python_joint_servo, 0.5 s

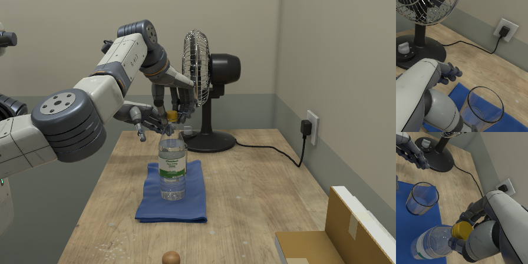R joints 106 -4 -71 69 84 -76 21, 443 181 1100, 4 2 -100, 57 82 4, 18, tips 19 29 124, 18 63 126, 5 60 126, -12 56 122, -28 57 109. L joints -24 46 54 132 64 -68 71, 397 356 1006, 60 -54 -59, -68 -74 0, 96, tips 15 10 124, 22 -104 125, 4 -104 125, -13 -105 122, -28 -104 103. Torso joints 513. Camera 479 -645 1351, 3 94 -33, 100 -3 0
right.servo_j([1.843, -0.072, -1.239, 1.203, 1.460, -1.323, 0.366])
right.gripper.move(0.018)
right.move_thumb(0.019, 0.029, 0.124)
right.move_index(0.018, 0.063, 0.126)
right.move_middle(0.005, 0.060, 0.126)
right.move_ring(-0.012, 0.056, 0.122)
right.move_little(-0.028, 0.057, 0.109)
left.servo_j([-0.426, 0.801, 0.943, 2.311, 1.110, -1.186, 1.236])
left.gripper.move(0.096)
left.move_thumb(0.015, 0.010, 0.124)
left.move_index(0.022, -0.104, 0.125)
left.move_middle(0.004, -0.104, 0.125)
left.move_ring(-0.013, -0.105, 0.122)
left.move_little(-0.028, -0.104, 0.103)
torso.move(0.513)

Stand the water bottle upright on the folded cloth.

right.servo_j([1.871, -0.048, -1.328, 1.232, 1.516, -1.251, 0.387])
right.gripper.move(0.003)
right.move_thumb(0.016, 0.060, 0.111)
right.move_index(0.020, 0.042, 0.118)
right.move_middle(0.005, 0.050, 0.121)
left.servo_j([-0.427, 0.800, 0.944, 2.312, 1.110, -1.185, 1.235])
left.move_index(0.021, -0.103, 0.125)
left.move_middle(0.004, -0.105, 0.125)
